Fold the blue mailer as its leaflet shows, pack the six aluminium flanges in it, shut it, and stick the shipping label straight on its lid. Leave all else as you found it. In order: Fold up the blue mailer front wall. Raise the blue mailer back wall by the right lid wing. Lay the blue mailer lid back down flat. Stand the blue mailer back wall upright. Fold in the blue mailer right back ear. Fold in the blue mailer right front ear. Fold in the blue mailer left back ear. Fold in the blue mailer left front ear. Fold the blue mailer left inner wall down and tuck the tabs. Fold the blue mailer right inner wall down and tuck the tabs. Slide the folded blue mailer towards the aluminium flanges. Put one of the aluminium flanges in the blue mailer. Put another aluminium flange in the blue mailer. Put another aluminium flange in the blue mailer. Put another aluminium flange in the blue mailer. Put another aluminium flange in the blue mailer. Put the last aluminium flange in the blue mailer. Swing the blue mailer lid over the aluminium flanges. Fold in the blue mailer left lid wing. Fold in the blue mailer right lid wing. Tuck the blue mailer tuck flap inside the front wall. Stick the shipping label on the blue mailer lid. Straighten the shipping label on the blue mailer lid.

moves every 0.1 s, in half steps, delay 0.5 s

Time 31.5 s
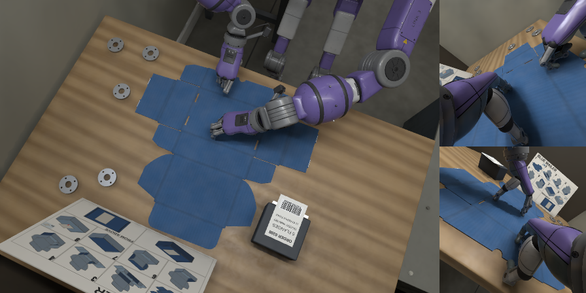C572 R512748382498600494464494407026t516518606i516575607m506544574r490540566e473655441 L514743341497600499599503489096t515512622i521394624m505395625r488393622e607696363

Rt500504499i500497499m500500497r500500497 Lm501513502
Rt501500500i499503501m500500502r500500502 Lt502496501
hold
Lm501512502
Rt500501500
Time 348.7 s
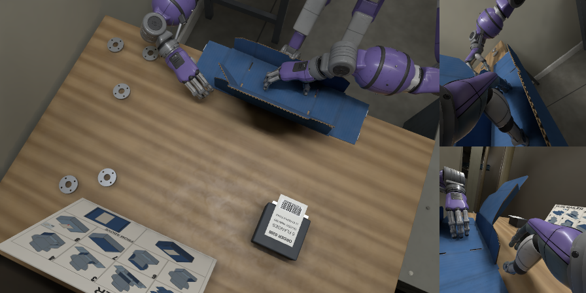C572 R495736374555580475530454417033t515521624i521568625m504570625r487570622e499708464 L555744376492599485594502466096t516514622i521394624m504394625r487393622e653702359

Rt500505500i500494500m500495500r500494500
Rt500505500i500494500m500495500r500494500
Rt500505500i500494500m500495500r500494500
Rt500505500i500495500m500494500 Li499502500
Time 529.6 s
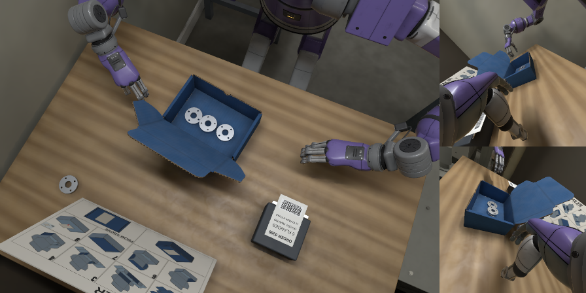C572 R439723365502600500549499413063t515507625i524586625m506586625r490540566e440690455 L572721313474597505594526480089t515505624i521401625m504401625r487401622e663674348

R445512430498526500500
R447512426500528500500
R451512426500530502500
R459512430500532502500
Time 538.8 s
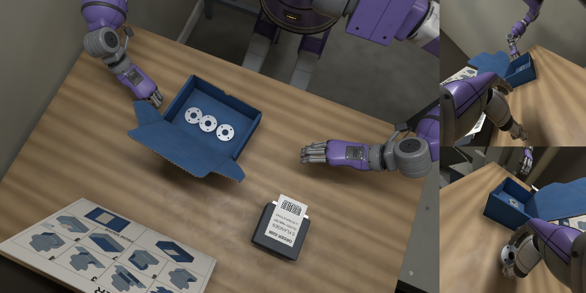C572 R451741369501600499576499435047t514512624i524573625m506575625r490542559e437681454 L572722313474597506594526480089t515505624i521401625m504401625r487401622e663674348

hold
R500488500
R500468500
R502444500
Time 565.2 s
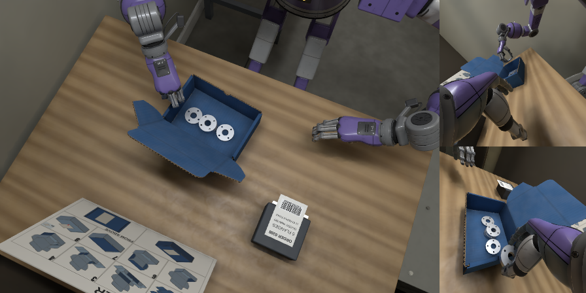C572 R475720359501600500530500404047t515511625i524572625m506574626r490542558e451708445 L580722328475597505594526480089t515505624i521401625m504401625r487401622e672674363

R556498466
R538502470
R522532474
R510566480
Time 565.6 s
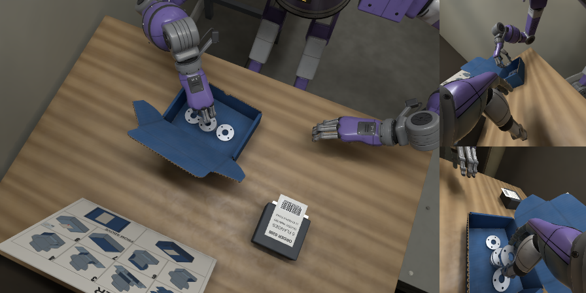C572 R496720348501600500530500404047t515511625i524571625m506574626r490542558e458714425 L580721328475597505594526480089t515505624i521401625m504401625r487401622e672674363

R502578490
R498568498
R498550500t501507499
R498536500
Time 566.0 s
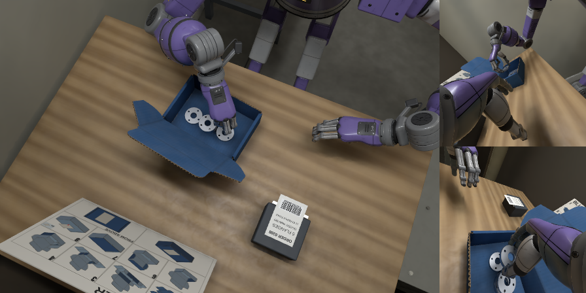C572 R508720341501600500530500404047t514511625i524571625m506574626r490542558e464716412 L580722328475597505594526480089t515505624i521401625m504401625r487401622e672674363

R500518500
R500506502
hold
hold
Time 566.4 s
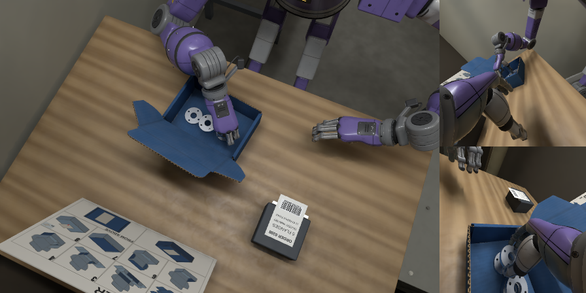C572 R509734338501600500530500405047t514511625i524571625m506574626r490542558e467721418 L580722328474597505594526480089t515505624i521401625m504401625r487401622e672674363

R500500500
R500502500
R502506500
R502508498
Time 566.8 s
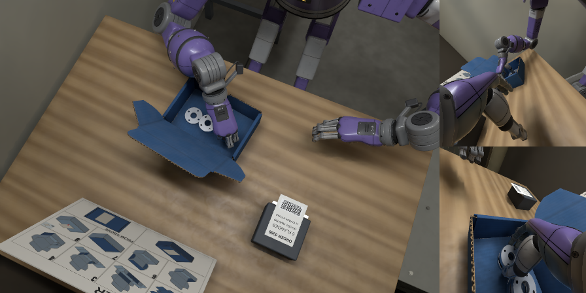C572 R509739338501600500530499404047t515511624i524571625m506574626r490542558e468723420 L580722328474597505594526480089t515505624i521401625m504401625r487401622e672674363

R502508498
R502508500
R500500500
hold
hold
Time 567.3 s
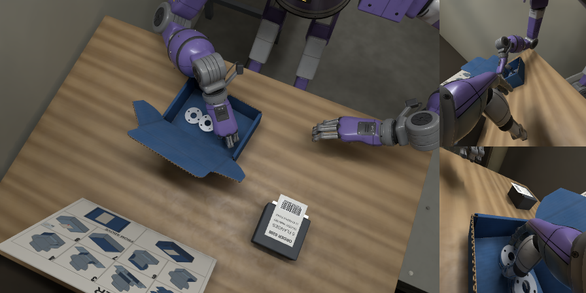C572 R509740338501600499530499404047t515511624i524571625m506574626r490542558e468723420 L580722328474597505594526480089t515505624i521401625m504401625r487401622e672674363

hold
hold
hold
Rt500506500i500498500m500497499
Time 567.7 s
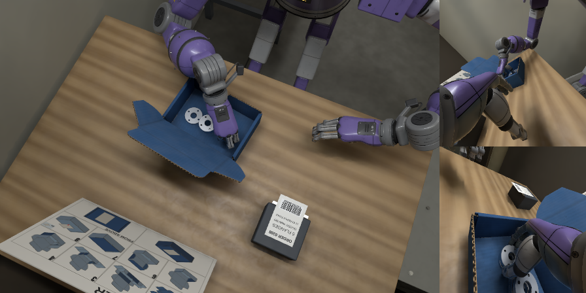C572 R509741338501600499530499404047t515511624i524571625m506573625r490542558e468723420 L580722328474597505594526480089t515505624i521401625m504401625r487401622e672674363

Rt500502500i500499500m500499500
Rt500499500i500501500m500501500
Rt500499500m500501500
Rt500498500i500502500m500502500
Rt500498500i500503500m500503500
Rt500495500i500506500m500506500r500500501
Ri500511500m500509500r500499504
Rt500499500r500499505
Rt500502500r500499505
Rt500503500r500499504
hold
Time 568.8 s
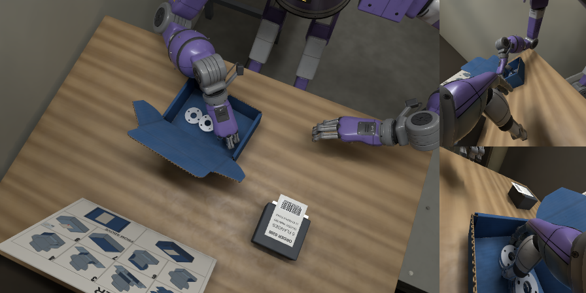C572 R509741338501600499530499404052t515508624i524574625m506577626r490542558e468723420 L580722328474597505594526480089t515505624i521401625m504401625r487401622e672674363

hold
R498480502t500501500i499499500m500499500 L494490494500496500500
R494458506t500507500i499496500m500496499r500500499 L486476488500494498500t500498500r500501500
R484436514496502498500t500502500i500498500m500498500r500500501 L476462484502490498500t500499500i500501500m500501500
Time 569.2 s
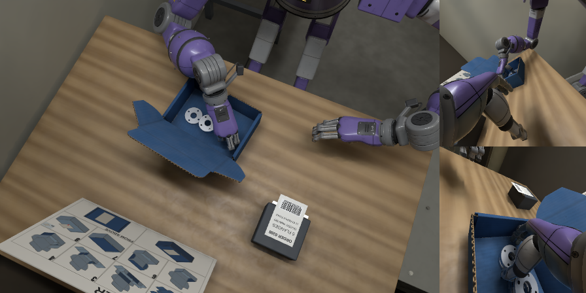C572 R509741338501600499530499404063t515506624i524584625m506585626r490541564e468723420 L580722328474597505594526480089t515505624i521401625m504401625r487401622e672674363

R476422520494508494500t500505500i500495500m500495500 L470454478502486498500t500498500i500502500m500502500r500502500
R472424522490514486500t500504500i500495500m500495500r500500501 L468450476500484498500
R474442520488518482500i500495500m500495500 L466452476500484496500i500502500m500502500r500502500
R476458514486520480500t500504500i500496500m500496500 L464452476502484496500t500499500
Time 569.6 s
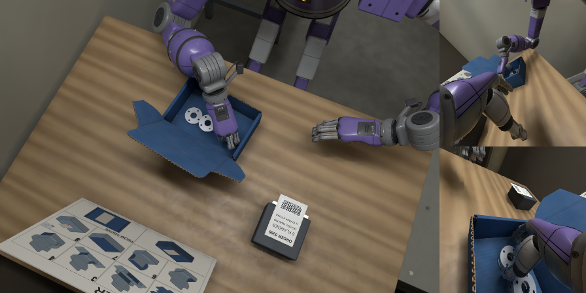C572 R509738338501600499530499404061t515508624i524584625m506584626r490540566e468723420 L580720328475597505595526481089t515505624i521401625m504401625r487401622e672674363

R476472506486520482500t500504500i500497500m500497500 L464456476502484498500t500498500i500502500m500502500r500502500
R478482502486520482500r500500499 L462458480502484498500t500494501i500502500
R480484500484520480500t500510499i500495500m500495499r500500497 L460458482500484498500t500498500m500502500r500502500
R480486498484520480500t500500499i501500500m500499500r500500499 L456460482500484498500
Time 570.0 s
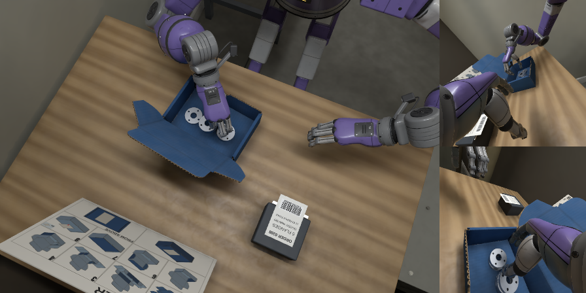C572 R504723342507599493522492403049t515514625i523578625m506579625r490540567e463719421 L574710323476597503597524491085t515503624i521403625m504403625r487402622e668678359

R482488496486520482500t500506499i500496499m500496499 L458464482500486498500
R482490494486522482500t500499500i500499500m500500501r500500502 L456464480502484498500i500501500m500501500
R482490492484520480500m500499500r500500501 L456462480502484498500t500499500i501500500r500501500
R484492492484520480500t500502500i500499500m500499500 L456460482500484498500t500499500i500501500m500502500
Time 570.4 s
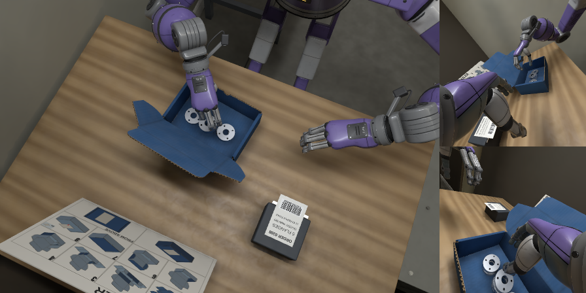C572 R500716343519596481506479402042t515518625i523575625m506575625r490540566e462720428 L566701318478598503598522503080t515500625i521406625m504405625r487404622e661682351

R486494492484520482500t500500501i500499500m500498500 L454460482500484498500t500499500i500501500r500502500
R486496492484520482500t500502500 L452460484500484498500t500495500i500503500
R486496492484520480500t500507499i500496500m500496499r500500498 L450460484500484498500t500499500i500502500m500501500
R488494494486522480500t500501500i500500501m500499500r499500500 L446462486500484498500m500501500
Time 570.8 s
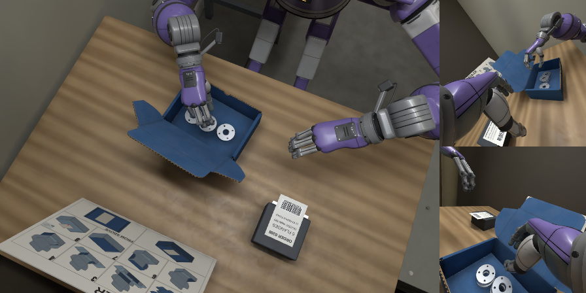C572 R496713341530589465485468407035t515522624i524572625m506572625r490540566e467725437 L555692313480598501597520516079t515500624i521406625m504406625r487406622e649683340

R490492494486522482500t500505499i500498499m500498499r500500499 L444464488500482498500t500501500m500502500r500501500
R492492496484520482500t500497501i500501500m500501501r500500501 L446468488500482498500
R492492496484520482500i500499500 L444468488500484500500t500499500m501500500r500502500e442470480
R492492498484520482500t500498501m500500501 L442472490500484500500i500501500m500501500
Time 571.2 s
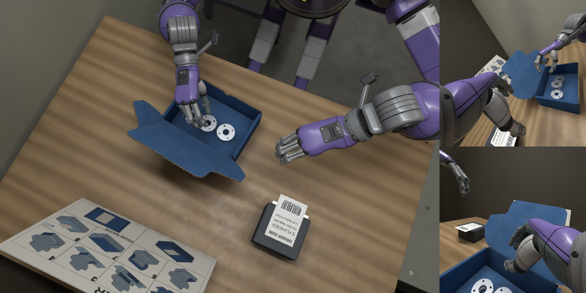C572 R493712339535580452469462413032t515524624i524571625m506570625r490540566e472729441 L547684310482598500595518526074t515497624i521408625m504407625r487407622e640681335

R492492498484520480500 L440476490502484498500t500499500i500502500
R492494496486520480500 L444482490502484498500t500495500m500502500
R492494494486522480500m500499500 L444486490500484498500t500498500r500501500
R494492496484522482500e558516498 L444494494500482498500t500496500i500502500
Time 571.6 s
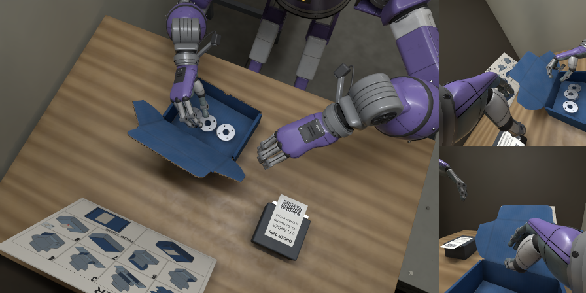C572 R491710337538569438450459424028t515526624i524569625m506569625r490540565e482735443 L535677307483599498591516538074t515498624i521409625m504409625r487408621e627676328

R494494496484520482500t500501500i500499500e544510504 L444500496502482498500t500501500i500501500r500502500
R494494496484520482500e540508504 L442502498502480496500m500501500r500501500
R494494496486520480500e542506500 L442504498502480496500t500501500i500501500r500501500
R496494496486520480500e546506498 L440508500502480496500
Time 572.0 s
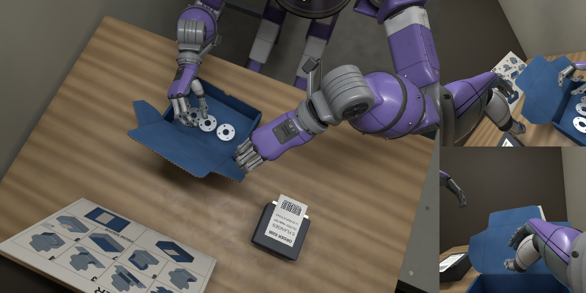C572 R489707336536556426434459437028t515525625i524568625m506569625r490540566e494739444 L522672305485599498586514549070t515495624i521410625m504410625r487409621e614670325

R498494494484520480500m500499500e550504494 L436508500504480496500i500501500r500501500
R498494494484520482500e552504492 L436510500504480496500t500499500m500501500
R496494494484522482500t500501500i500499500e556502488 L436512500502480496500m499500500r500502500
R498494496486522482500e558498486 L438514498502480496500t500495500i500503500m500501500r500501500
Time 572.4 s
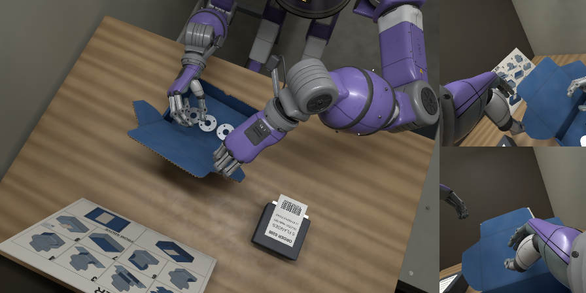C572 R488705335531542415420463453027t515526625i524568625m506568625r490540566e505742445 L510672304488599498579511561068t515494624i521412625m504411625r487411621e601667325

R500496496486520482500e558496486 L444512496502482496500t500498500i500502500m500502500r500502500
R500496494486516484500e550496486 L450512494502488498500t500496500i500502500r500502500
R500496494488514486500m500499500e538496488 L458512492t500491500i500505500m500504500r500502500
R500496496492512488500 L466510494t500499500i500501500m500501500
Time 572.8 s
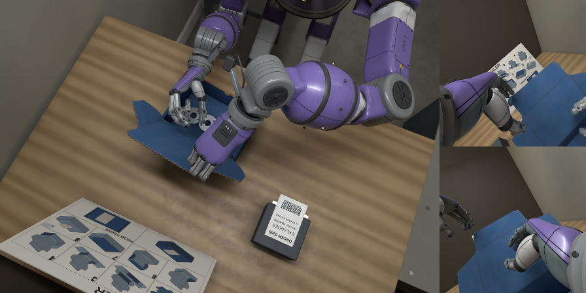C572 R486703333523528407409471469026t515526625i524567625m506567625r490540566e515743443 L497674304492600500569506572067t515494624i521412625m504412625r487412621e587663327

R500498498494508492500e522496492 L476506496t500502500m500502500r500501500
R502500498496504496500 L488502496
L496500498
R500500500
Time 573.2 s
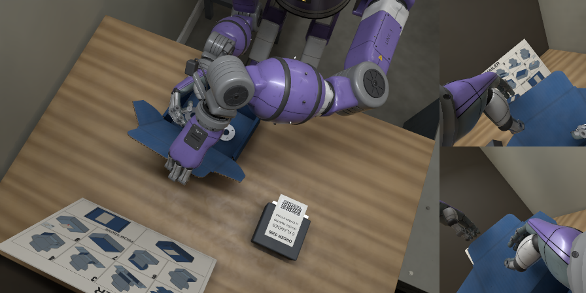C572 R486702332512516402403481485025t515527625i524567625m506567625r490540566e526742441 L485677303495600501561502579062t515491624i521415625m504414625r487414621e573659332

hold
L500502500
L502512502
L506520502
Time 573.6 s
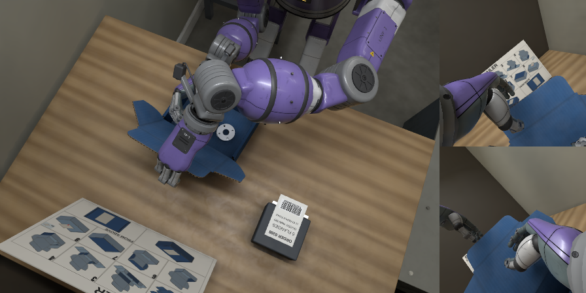C572 R486701332508512401401486490024t515527625i524567625m506566625r490540566e532742439 L481678302494600501561503579060t515490624i521416625m504416625r487415621e568659334

L510524508
L514522516
L520516528
L522504536
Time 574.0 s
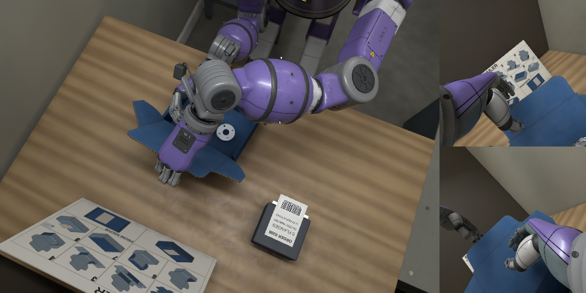C572 R486701332508512401402486490024t515527625i524567625m506566625r490540566e532741439 L481678302494600501561503579060t515491624i521416625m504416625r487415621e568659334

L522494536e522500490
L520484534
L520478532
L520478534i500501500
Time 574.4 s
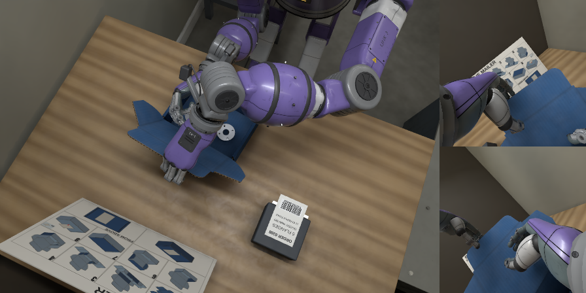C572 R486701332508512401402486490024t515527625i524567625m506566625r490540566e532741439 L484683304494600500561503579060t515491624i521416625m504416625r487415621e571663332

L522482532
L524484532
L524488532
L522490534e518484494
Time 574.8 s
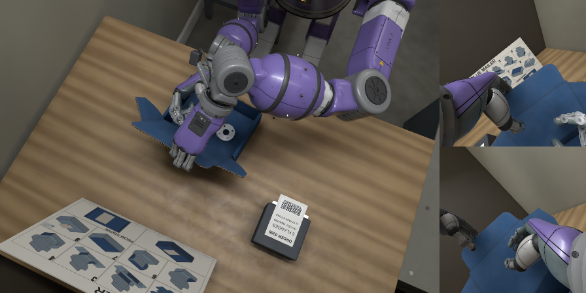C572 R486701332508512401402486490024t515527625i524567625m506566625r490540566e532742439 L488681312494600500561504579060t515491624i521415625m504416625r487415621e576664330

L522492534500500500500e524472494
Re496498502 L522494536e526468494
Rm500502500 L522498536i500502500e522472496
Re498504498 L520504536i500503500
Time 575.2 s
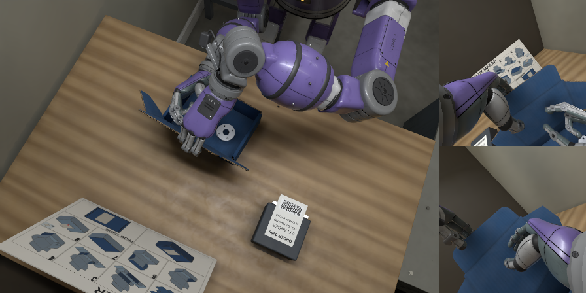C572 R486701332508512401402486490024t515527625i524567625m506566625r490540566e532742439 L493678319494600500561504579060t515491624i521415625m504416625r487415621e578663329

Rm500503501 L518506532
L516512526i500505500e508502498
Re498500498 L512512518
Ri501504501 L508512512i500505500
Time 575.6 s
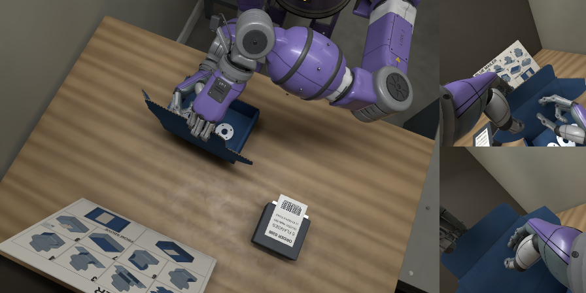C572 R486701332508512401402485491023t515527625i524566625m506564625r490540566e532741439 L498676326493600500561504579061t515491624i521414625m504416625r487415621e583658328

Ri501506502 L504510506i500505500
Rm500499500 L502502502i500505500
Ri501507502 Li500505500
Ri501507501
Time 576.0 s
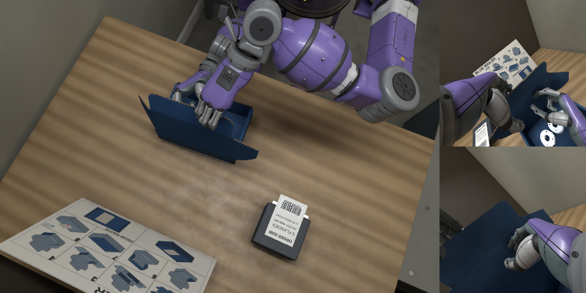C572 R486701332508512401402486490023t515527625i523563624m506567625r490540566e532741439 L501677332493600500561504579061t515491624i521414625m504416625r487415621e586657327

Ri501507501 Li500505500
R500500500
R502500508e496500510 Li500506500
R504500516i501507501e490502520
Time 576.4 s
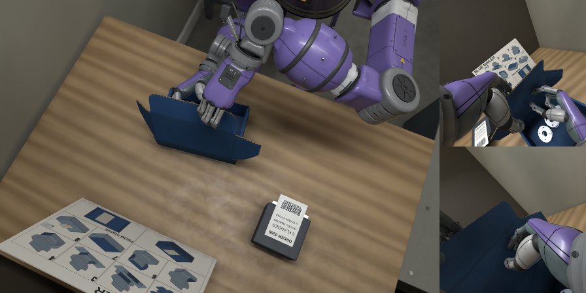C572 R486701332508512401402486490023t515527625i523564625m506567626r490540566e531742439 L502679334493600500561504579061t515491624i521415625m504416625r487415621e586658327

R504500516500498498500
R504500510500496494500i500502500e478502516
R506502504498494492500i499496500e470504514 L500498500i500501501
R508504498498492490500 Li500500501
R512504496498492490500i499496499e474502508 Li500499500
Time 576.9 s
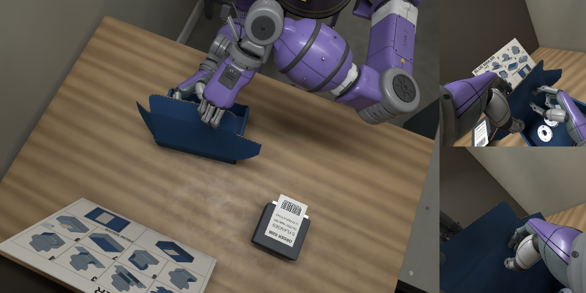C572 R486702333508512401402486490025t515527625i524568626m506566626r490540566e531742442 L502679334494600500561504579059t515491624i521417625m504416625r487415621e586658327

R514504496498492490500i500498499 Li500499500
R516506494498492490500e478500508 Li500499500
R518506492498492490500 Li500499500
R520504492498492492500e482502502 Li500499500
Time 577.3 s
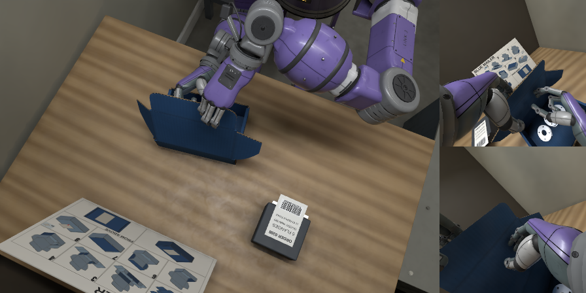C572 R487702335511511401401489488026t515527625i524571626m506566626r490540566e527742444 L502679334494600500561504579058t515491624i521419625m504416625r487415621e586658327

R522506492498492492500 Li500499499
R520506492498490490500e480500504 Li500499499
R520504492498490490500e476500502
R518504492500492490500e476500500
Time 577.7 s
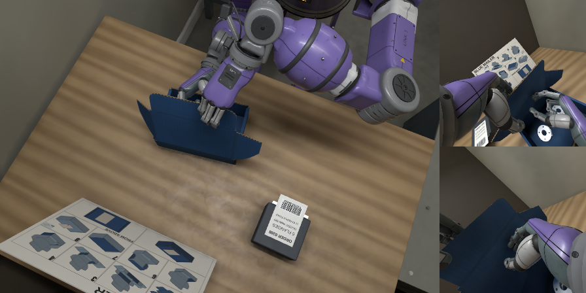C572 R490703334517508402402496482024t515527625i524566625m506566626r490540566e522742445 L502679334494600500561504579059t515491624i521418626m504416625r487415621e586658327

R518502490500494492500e480500496
R512500484500496494500
R508500480500498498500e486502482
R506500480e482500482
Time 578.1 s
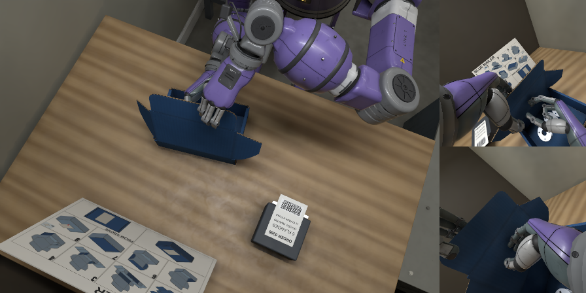C572 R495704332524505403403503476024t515527625i524566625m506566626r490540566e519743446 L502679334494600500561504579060t515491624i521416625m504416625r487415621e586658327

R502500484 Li501502501
Re490500490
R502500494 Li501505501
Ri500503502
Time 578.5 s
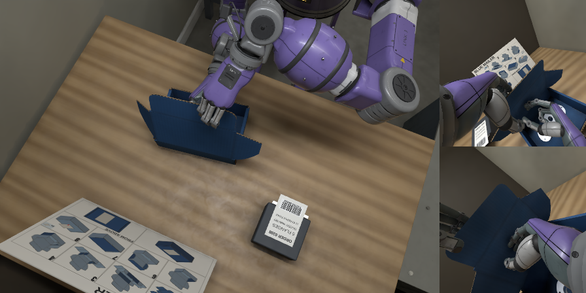C572 R499704330529504404404508472024t515527625i524566625m506566626r490540566e516743445 L502679334494600500561504579060t515491624i521415625m504416625r487415621e586658327

R500500498i500504502 Li500505500
Li500506500
Ri501504501 L502502506
Ri501505501 L504502512
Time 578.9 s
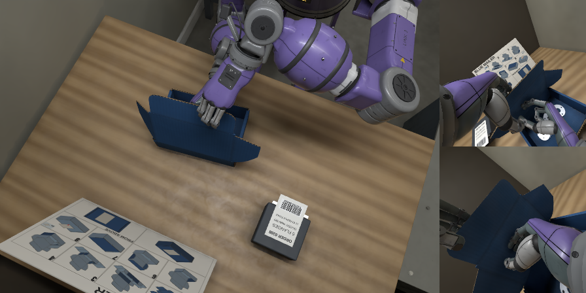C572 R499704327529503404404509472023t515527625i523564624m506566626r490540566e513743442 L502679333494600500561504579062t515491624i521413625m504416625r487415621e586658327

L506504516i501506500
L506508520i501507500
L506512520
Ri501506500 L504514520i500507499
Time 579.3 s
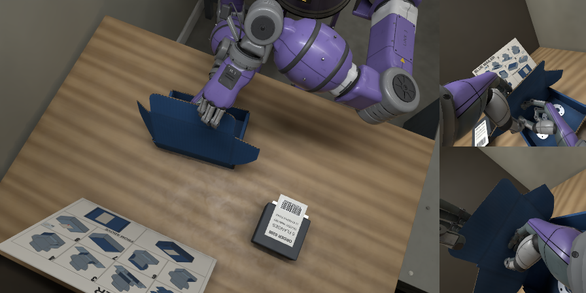C572 R500704327529503404405508472023t515527625i523564626m506566626r490540566e513743442 L502679334494600500561504579061t515491624i521414626m504416625r487415621e586658327

L504514518
L504514516i500507499
Ri502506501 L502514512
Ri502507502 L500512510i501508500
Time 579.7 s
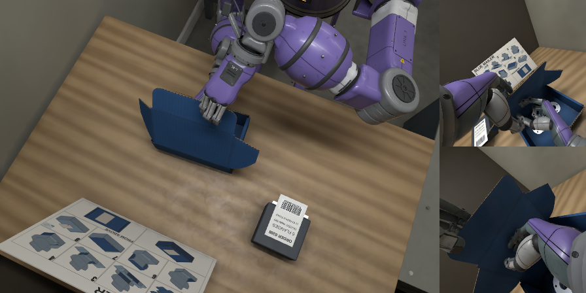C572 R500704327529503404405508472024t515527625i523565626m506566626r490540566e513743442 L503680336494600500561504580061t515491624i521414626m504416625r487415621e586659327

hold
hold
Ri502507502 L500506504
Li501508501
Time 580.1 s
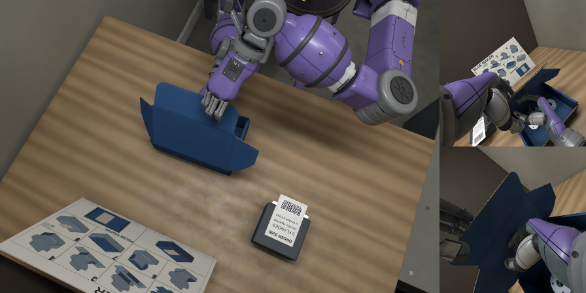C572 R500704327529504404404509472023t515527625i523565624m506566626r490540566e513743442 L504682339493600500560504580061t515491624i521415625m504416625r487415621e586660327

hold
hold
hold
L500506502498500506500t500497500i501503500m500503500r500503500
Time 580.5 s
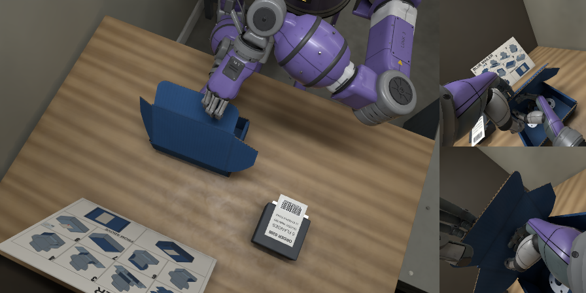C572 R499704327529504404404509472024t515527625i524566625m506566626r490540566e513743442 L504683340493600499560505580061t515491624i521415625m504415625r487415621e586661327

L498506500492498512500t500494500i500503500m500502500r500506500e512504496
L498508500490496514500t500492500r500505500
L498506500490496514500
L498506500488496516500
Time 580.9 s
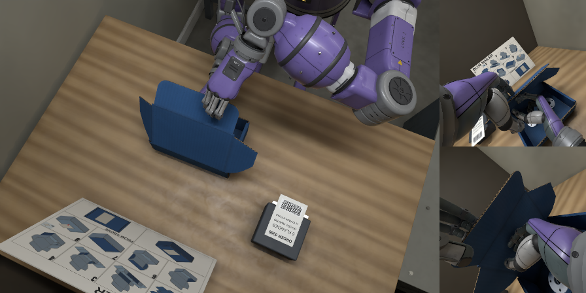C572 R499704327529504404404509472024t515527625i524567625m506566626r490540566e513743442 L504683340493600499560505580060t515491624i521415626m504416625r487415621e586661327

Ri501503500 L498508500488496516500
L498508500488496516500t500497499i500507499m500505499r500503500
L496508500490496516500r500501500
Ri500502500 L496506498490496516500t500497500i500507500m500505500r500501500
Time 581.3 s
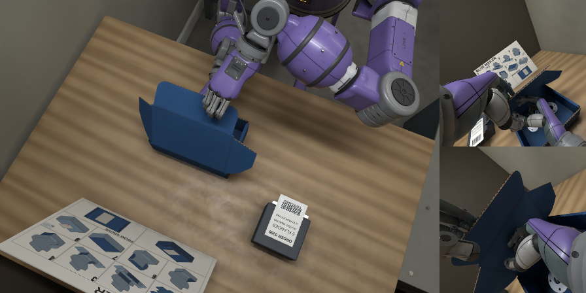C572 R500705327529504404404509472025t515527625i524568626m506566626r490540566e513744442 L504683340486599494558513580055t515486624i521415626m504416625r487420622e588661326

Ri500502501 L498506498488496516500t500497500i500506500m500504500r500501500
Ri500501501 L498506498488496516500t500497500m500504500
L498504498488496516500t500496500i500506500m500504500
Ri501500500 L498504500488496516500t500495499i500507499m500505499r500501500
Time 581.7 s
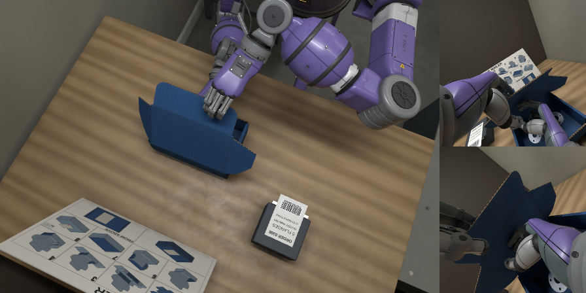C572 R500704327529504404405509472025t515527625i524568626m506566626r490540566e513744441 L503684339474595483552529581049t515481624i520417625m504418625r487421621e590665326

L498504500488496516500t500494499i500507499m500505499r500501500
L498504500488496516500t500493499i500508499m500506500r500502500e502508502
L498502498490496516500t500493499i500507499m500505500
Ri500501500 L498496492490496514500t500494499i500507499m500505500r500502500
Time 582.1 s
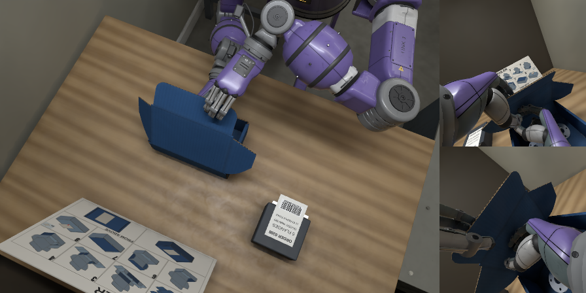C572 R500704327529504404405509472025t515527625i524568626m506566626r490540566e513744441 L502684338464590476546540579042t515478624i520421625m504421625r487422622e591667326

L496494486492496510500t501493498i500508499m500506499r500502500
L498494490496498506500t501493498i500508499m500505499r500502500
Lt501493498i500508499m500505499r500502500
Lt500493499i500507499m500504500r500503500
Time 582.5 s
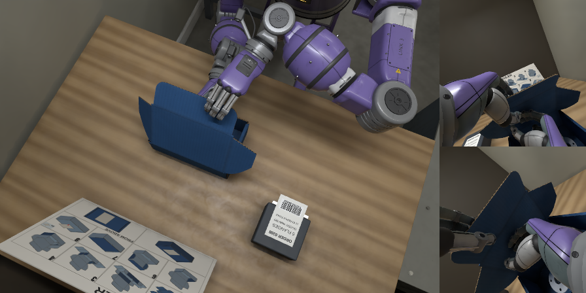C572 R499704327529503404405508472024t515527625i524566625m506566626r490540566e513742442 L501684337454582465537553576029t515471623i520427625m504427625r487424622e591670326

Lt500494499i500507499m500505500
Ri500501500 Lt500494498i500508498m500505499r500503499
Lt500493498i500509498m501506499r500503499
Lt500493498i500509498m501505499
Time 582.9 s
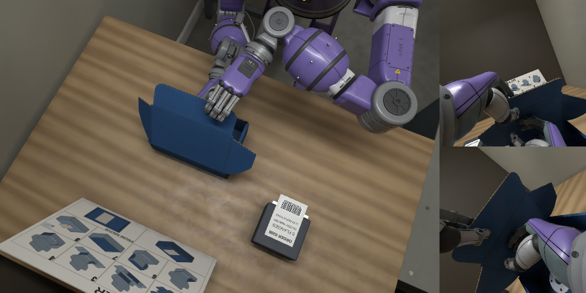C572 R499704327529503404405508471024t515527625i524567625m506566626r490540566e513743442 L500683335450577461532558574017t516464621i520433624m504432624r488426622e592671326

Lt501494498i500509497m500505499
R498500502t500498500i500504501m500503500 L500500500t501492497i500510497m500506499r500502500
R486504518t500497500i500505501e470500522 L498498498498500500500t501491496i500511496m500506498
R474508532500498502500i500505501e440494542 L498496494t501489495i499511496m500506498
